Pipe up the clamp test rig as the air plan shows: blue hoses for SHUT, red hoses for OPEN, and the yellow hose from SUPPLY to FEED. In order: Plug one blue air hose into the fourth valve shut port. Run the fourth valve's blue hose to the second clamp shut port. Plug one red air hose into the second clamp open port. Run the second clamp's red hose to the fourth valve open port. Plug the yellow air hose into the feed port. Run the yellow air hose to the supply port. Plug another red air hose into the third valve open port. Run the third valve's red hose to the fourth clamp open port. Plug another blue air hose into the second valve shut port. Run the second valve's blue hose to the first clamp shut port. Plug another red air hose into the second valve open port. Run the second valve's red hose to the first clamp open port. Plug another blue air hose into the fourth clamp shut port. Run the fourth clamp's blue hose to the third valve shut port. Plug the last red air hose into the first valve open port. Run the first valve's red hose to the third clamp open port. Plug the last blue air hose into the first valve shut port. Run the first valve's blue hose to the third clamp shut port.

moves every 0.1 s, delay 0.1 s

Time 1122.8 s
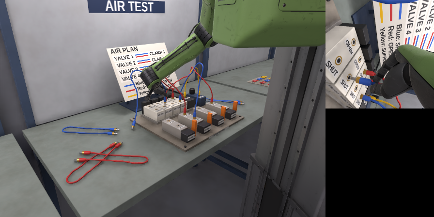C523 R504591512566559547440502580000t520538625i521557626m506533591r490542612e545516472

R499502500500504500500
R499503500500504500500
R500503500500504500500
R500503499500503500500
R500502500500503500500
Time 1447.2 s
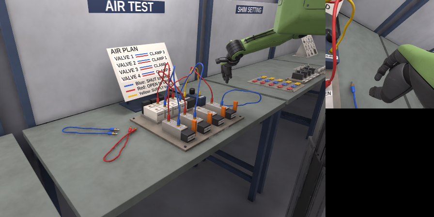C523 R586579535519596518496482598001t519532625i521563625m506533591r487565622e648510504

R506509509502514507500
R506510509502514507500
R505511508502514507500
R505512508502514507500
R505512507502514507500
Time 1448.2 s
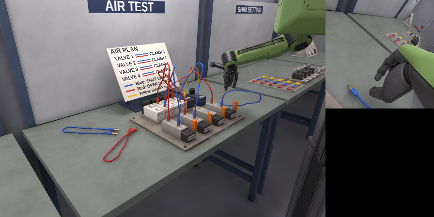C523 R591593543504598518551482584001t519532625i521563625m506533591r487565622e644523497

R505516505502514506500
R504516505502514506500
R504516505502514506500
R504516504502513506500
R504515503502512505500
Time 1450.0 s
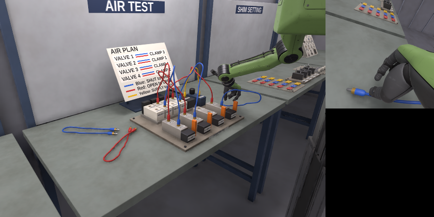C523 R595610548493596527587493549001t519532625i521563625m506533591r487565622e634535490

R498507500
R499508500499501501500
R499509500498501501500
R499509500
R500509500
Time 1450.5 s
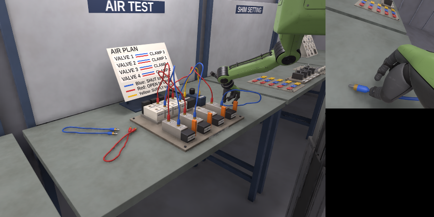C523 R594614549492597525587495549001t519532625i521563625m506533591r487565622e632536489

R500509500499500501500
R500508500499500501500
R501507500
R501506500499500500500
R501505500
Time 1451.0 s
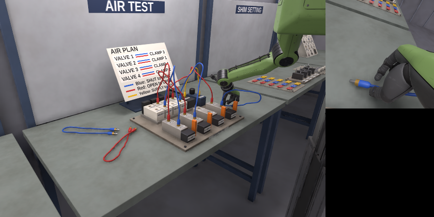C523 R594619549490597522587497549001t519532625i521563625m506533591r487565622e629538488

R500504500
R500503499
R501502499500500500500
hold
R500501500500500500500
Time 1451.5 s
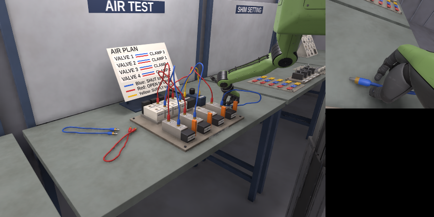C523 R594621549490597521587498549001t519532625i521563625m506533591r487565622e628538487

hold
hold
R499499499
R498499499
R497499499
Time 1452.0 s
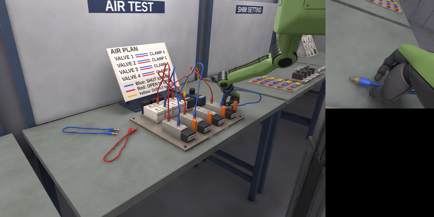C523 R594621548490597521587498549001t519532625i521563625m506533591r487565622e628539487

R497500499500500500500
hold
R500500500
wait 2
Rt501511499i501492500
hold
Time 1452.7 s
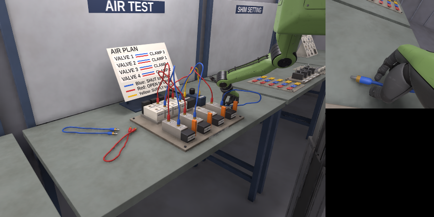C523 R593621548490597521587499549001t519532625i521563625m506533591r487565622e628539487

Ri500492499
Rt500504499i499494499
hold
hold
hold
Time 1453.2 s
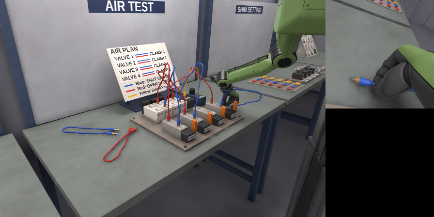C523 R593621548490597521587499549000t520538625i521557626m506533591r487565622e628539487

hold
hold
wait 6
Rr500488498
Rr501485494
Rr501485493
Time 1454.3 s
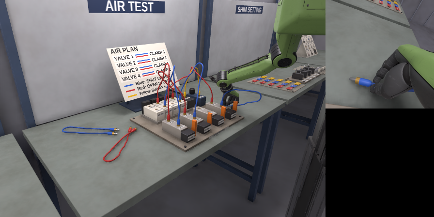C523 R593621548490597521587499549000t520538625i521556626m506533591r487563621e628539487

Rr502487492
Rr501490493
Rr501492494
hold
hold
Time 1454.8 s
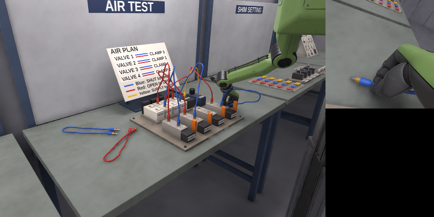C523 R593621548490597521587499549000t520538625i521557626m506533591r489542611e628539487

hold
hold
R500498500
R500496500
R501494500501500499500
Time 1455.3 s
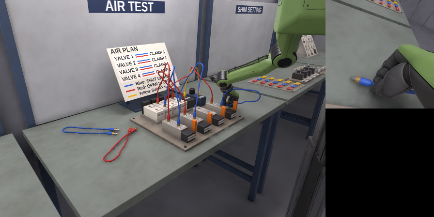C523 R593621548490597521587498549000t520538625i521557626m506533591r489541610e628539487

R501492501
R501491501502500499500
R501490501
R501489501502499499500
R501489500
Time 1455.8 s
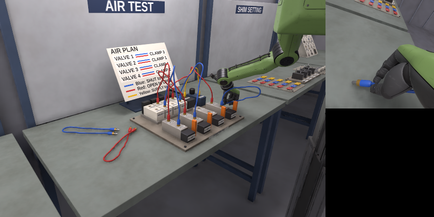C523 R594616549491597523587496549000t520538625i521557626m506533591r489541610e630537488

R500490500502500499500
R500491500
R501493500501500499500
R500494500
R500495500
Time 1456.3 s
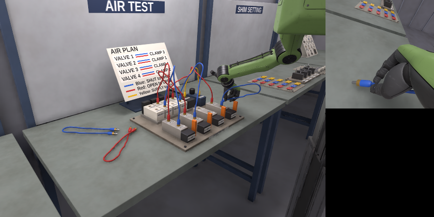C523 R594611549493596526587493549000t520538625i521557626m506533591r489541610e633535490

R500496500501500500500
hold
R500499500500500500500
hold
hold
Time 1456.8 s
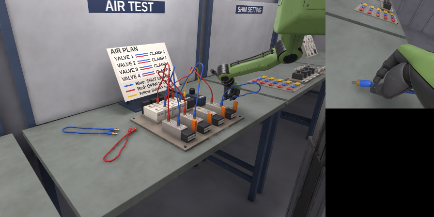C523 R594610549493596527587492549000t520538625i521557626m506533591r489541610e634535490

Rt501506498i500493497
hold
hold
Rt500506498
hold
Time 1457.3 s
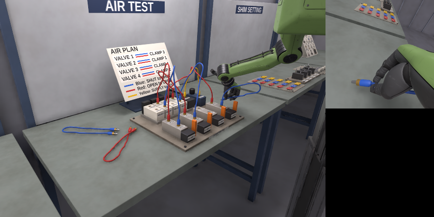C523 R594610549493596527587492549000t520538624i521557626m506533591r489541610e634535490

hold
R500500499
hold
hold
hold
hold
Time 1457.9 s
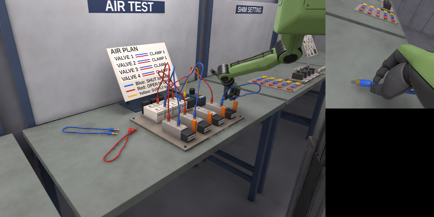C523 R594610549493596527587492549000t520538624i521557626m506533591r489541610e634535490

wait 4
R500499500500499500500
R500498501501498501500
R501496501501498501500
R502495500502497501500
R502494500502496502500
R502493501502496503500
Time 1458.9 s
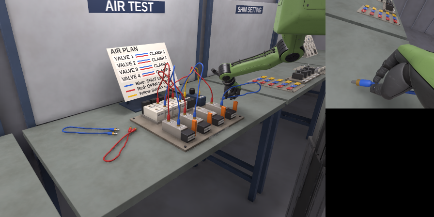C523 R595608549491596528585493552000t520538624i521557626m506533591r489541610e636533491

R502491500503495503500
R502489499503494503500
R502488498502493502500
R503486497502492502500
R503485495502491502500
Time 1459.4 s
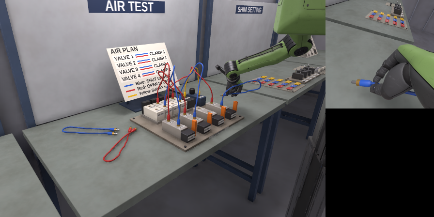C523 R596603549483593531580494560000t520538624i521557626m506533591r489541610e644526493

R503484494502492502500
R503484493501492501500
R503485492501492500500
R503486491501493500500
R504486490500494499500
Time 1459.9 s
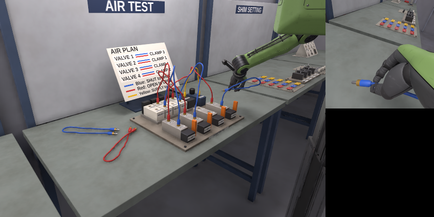C523 R597595546476592531569494572000t520538624i521557626m506533591r489541610e652513499

R504486490500494498500
R504486491500494498500
R503487491500494498500
R503488491500495497500
R502489492500496497500
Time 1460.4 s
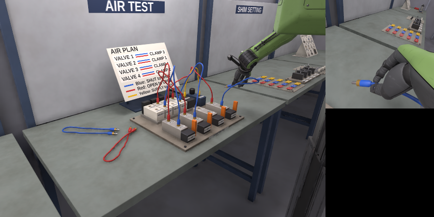C523 R599587541475592529560491580000t520538624i521557626m506533591r489541610e653500506

R501490492500496497500
R502491493500496497500
R502492495501497497500
R501493495501497497500
R501494496
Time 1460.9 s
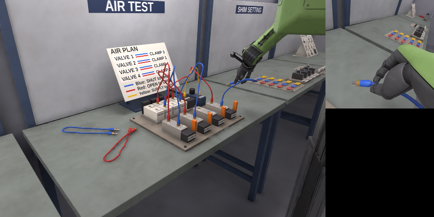C523 R600582537478593529553487584000t520538624i521557626m506533591r489541610e650491512

R501495496500498498500
R501496497
R501496498500499499500
R501497498500499499500
hold
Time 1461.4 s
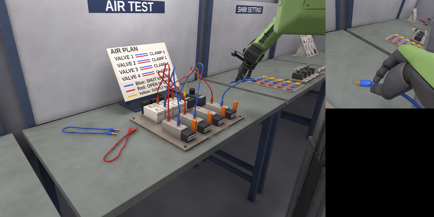C523 R601579535479593529550485585000t520538624i521557626m506533591r489541610e647487515

hold
hold
hold
B500500505
B500500518
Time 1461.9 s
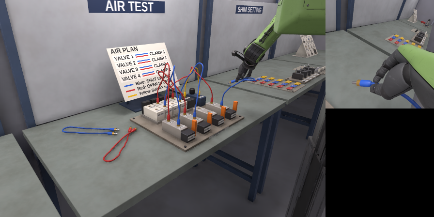C523 R601579535480594529549484585000t520538624i521557626m506533591r489541610e647487515

R499499500 B500500535
B500500550
B500500560
R498500499 B500500562
B500500556
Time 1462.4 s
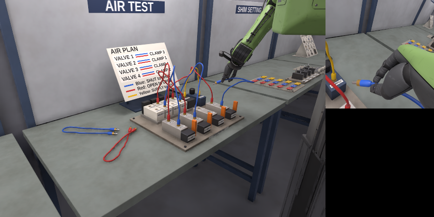C523 R578579532475594525534484593000t520538624i521557626m506533591r489541610e629486520

R501499499500500500500 B500500544
R501499500 B500500527
R501500500 B500500510
R502500501
hold
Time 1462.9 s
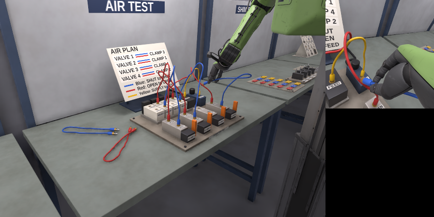C523 R563579528473594522524484596000t520538624i521557626m506533591r489541610e613487521

hold
R499500499
hold
hold
hold
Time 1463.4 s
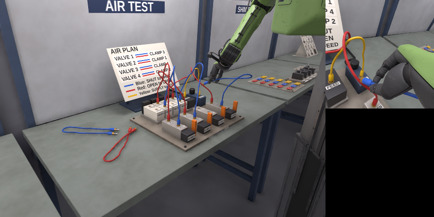C523 R563579528473594522524484596000t520538624i521557626m506533591r489541610e612487522

hold
R501499498
R502498497501501500500
R503497496501502499500
R505496495
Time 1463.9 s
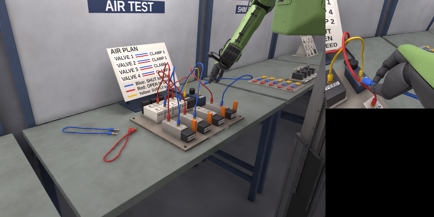C523 R564578528473594523525483595000t520538624i521557626m506533591r489541610e613486522

R505495494501502500500
R505495494501502499500
R505496494501502499500
R505496495501502499500
R505496495501502500500
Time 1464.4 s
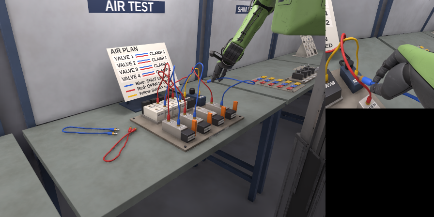C523 R567576525475593526528481594000t520538624i521557626m506533591r489541610e614487521

R504496496
R503497497501501499500
R502498498
R501499499500501500500
hold
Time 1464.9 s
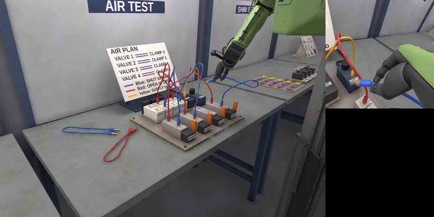C523 R569574523477593528530480593000t520538624i521557626m506533591r489541610e616488520

hold
hold
R500500499
hold
R500501499
R499502499499500501500
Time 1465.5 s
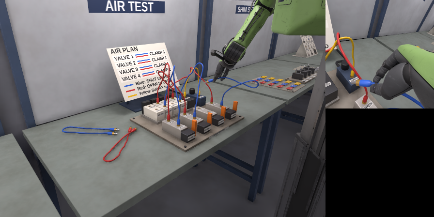C523 R569574523477593528530480593000t520538624i521557626m506533591r489541610e616488520

R498504498498501502500
R497505497497501502500
R496507497496501502500
R496508497496500503500
R495509496495500503500
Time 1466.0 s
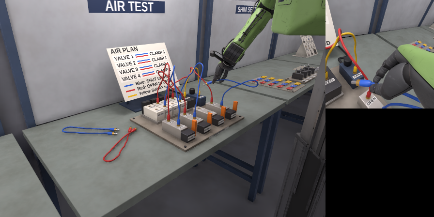C523 R567577522474594523532486594000t520538624i521557626m506533591r489541610e618491519

R493511496495499502500
R493512496495498502500
R492512496495496501500
R492512496495494500500
R491511497496491498500
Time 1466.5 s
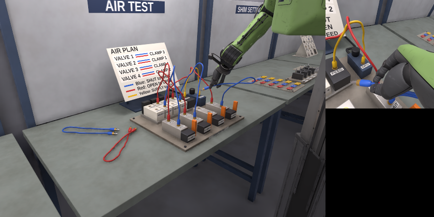C523 R563584520470595513528496596000t520538624i521557626m506533591r489541610e622495516

R491510499497489497500
R492509500497488496500
R493506500498488496500
R493505500499488496500
R494504500499488495500
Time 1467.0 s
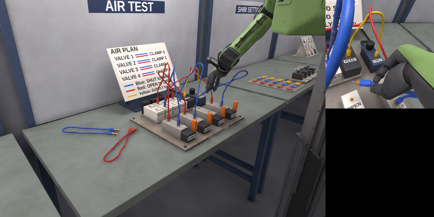C523 R559589519475597502508500600000t520538624i521557626m506533591r489541610e622497516

R494502500500488495500
R495501500500488496500
R495502501500488496500
R495502501500488495500
R495501500501488495500
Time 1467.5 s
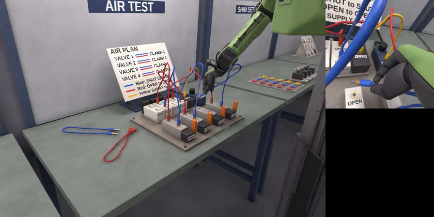C523 R557590519483599497484500599000t520538624i521557626m506533591r489541610e619494518

R495500500501488496500
R495500500501488496500
R495501500501487496500
R496501500500487496500
R496501500501488496500
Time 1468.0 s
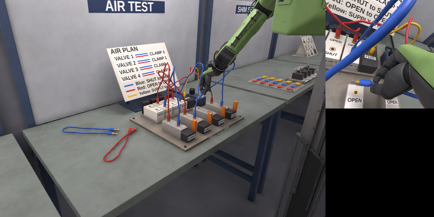C523 R554591519493600496462501592000t520538624i521557626m506533591r489541610e616491520

R496501500501488496500
R496500499501488496500
R496500499501488496500
R496501499501488496500
R497501499500487496500
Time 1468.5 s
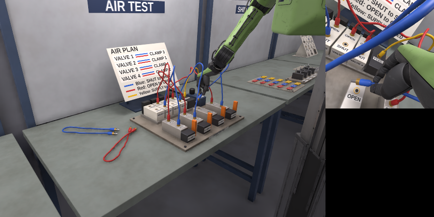C523 R553591519502600497442503581000t520538624i521557626m506533591r489541610e611488522

R497500499500487496500
R496500499501488496500
R496501499501488496500
R497501499500487496500
R497501498500487496500
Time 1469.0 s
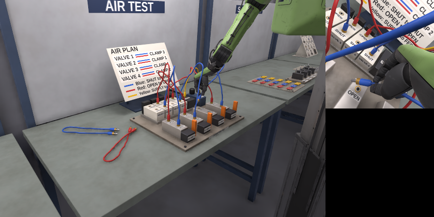C523 R551592519510600500424508565000t520538624i521557626m506533591r489541610e606484523

R496501498500488497500
R496501498500488497500
R497501498500487497500
R497501498500487497500
R497501497499487497500
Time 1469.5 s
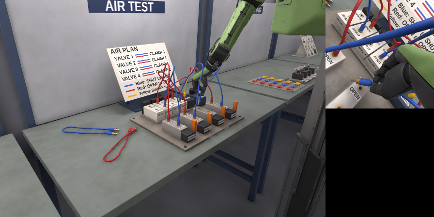C523 R550592518516599503412513545000t520538624i521557625m506533591r489541610e602481525

R497501497499487498500
R497501496499488498500
R498501496498488499500
R498501496498488499500
R498501496498489499500
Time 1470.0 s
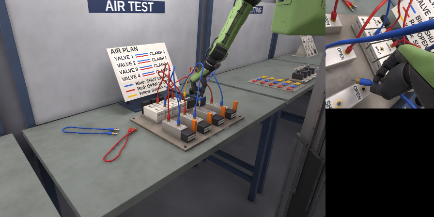C523 R548593516518598505404517523000t520538624i521557625m506533591r489541610e598479525

R499500496498490499500
R499500497499491500500
R499500497499492500500
R499500497499494500500
R499500498499495500500
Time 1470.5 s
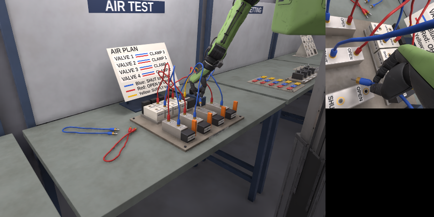C523 R548593515518598505402518505000t520538624i521557625m506533591r489541610e597478525

R499500498499495500500
R499500499499496500500
hold
R500500499
R500500499
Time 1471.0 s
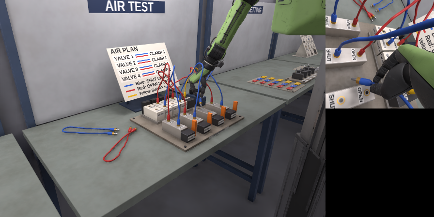C523 R547593514518598505402518499000t520538624i521557625m506533591r489541610e597478525

hold
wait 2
R500500499500498500500
R500500499500496500500
R500500499500495500500
R499500498499493500500
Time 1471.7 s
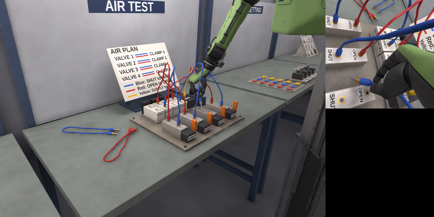C523 R548593514518598505402518496000t520538624i521557625m506533591r489541610e597478525

R500500497499492500500
R500500498499491501500
R499500498499489502500
R499499498499489502500
R499499498500489502500
